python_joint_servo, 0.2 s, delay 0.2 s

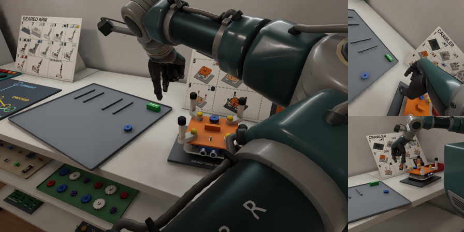R joints 106 16 -85 99 76 -77 59, 515 138 145, -1 0 -100, 89 46 -1, 19, tips 15 23 124, 15 70 125, 6 44 73, -10 40 64, -22 40 59. Torso joints 553. Camera 171 -230 377, 62 59 -53, 68 -73 -1
arm.servo_j([1.848, 0.273, -1.475, 1.721, 1.322, -1.342, 1.029])
arm.gripper.move(0.019)
arm.move_thumb(0.015, 0.023, 0.124)
arm.move_index(0.015, 0.070, 0.125)
arm.move_middle(0.006, 0.044, 0.073)
arm.move_ring(-0.010, 0.040, 0.064)
arm.move_little(-0.022, 0.040, 0.059)
torso.move(0.553)

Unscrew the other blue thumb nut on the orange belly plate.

arm.servo_j([1.825, 0.461, -1.469, 1.660, 1.384, -1.289, 0.775])
arm.move_middle(0.006, 0.044, 0.074)
arm.move_ring(-0.010, 0.040, 0.066)
arm.move_little(-0.021, 0.039, 0.059)
torso.move(0.554)
